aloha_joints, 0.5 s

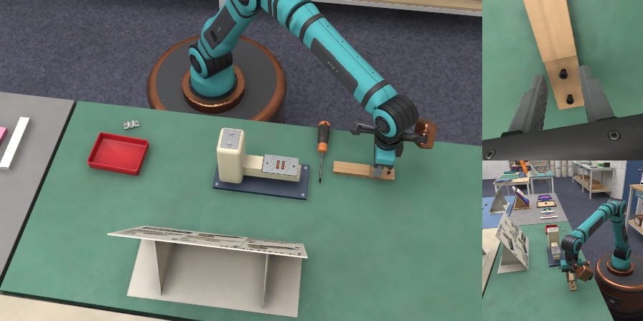R joints -44 25 73 0 82 -45, 669 587 37, 0 -1 -100, -100 1 0, 33. Camera 1518 351 1295, -54 -9 -83, -14 99 -2
[-0.769, 0.437, 1.276, -0.006, 1.427, -0.787, 0.30]

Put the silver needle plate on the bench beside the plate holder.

[-0.676, 0.356, 1.316, -0.006, 1.465, -0.879, 0.45]
